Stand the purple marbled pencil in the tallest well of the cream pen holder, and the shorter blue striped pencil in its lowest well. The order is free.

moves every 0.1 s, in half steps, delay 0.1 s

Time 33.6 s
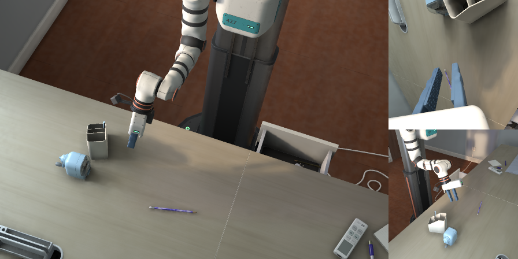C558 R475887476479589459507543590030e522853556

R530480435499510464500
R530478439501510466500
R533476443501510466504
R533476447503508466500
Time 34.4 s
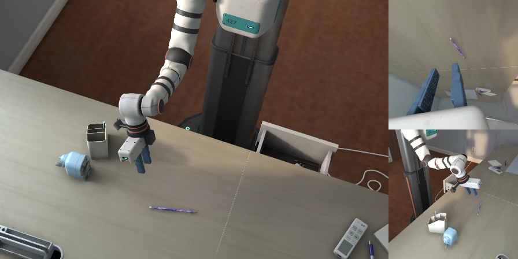C558 R488878452524591465539524589034e510843529

R529474467509504468500
R527476471509502468500
R523478477507502470500
R518480484505502478500
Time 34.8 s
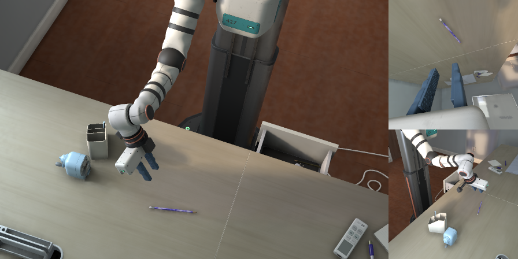C558 R494873444545585472544506589034e504834520

R512486490504502486500
R508492496502502492500
hold
hold
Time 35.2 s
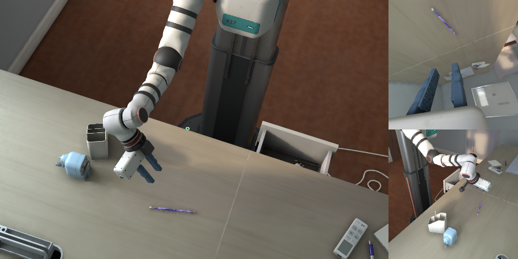C558 R496870442553580473546499589034e501829516

hold
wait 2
R504500504
hold
hold
